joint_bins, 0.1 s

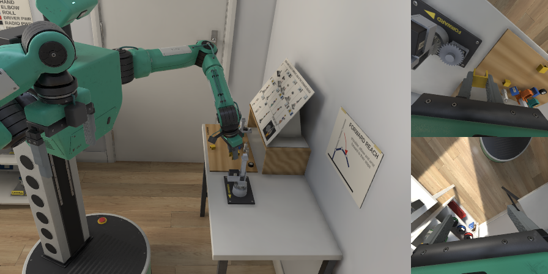R joints 133 69 -92 116 -58 116 -126, 399 -359 525, 1 -1 -100, 0 100 -1, 110. L joints 92 60 -113 113 67 -76 107, 539 367 116, 14 23 -96, -75 66 4, 26. Torso joints 589. Base. Camera 822 -742 903, -30 79 -53, 92 39 6

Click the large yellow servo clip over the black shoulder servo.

128 128 128 129 128 127 128 255 132 117 129 128 132 125 121 0 129 128 128 128
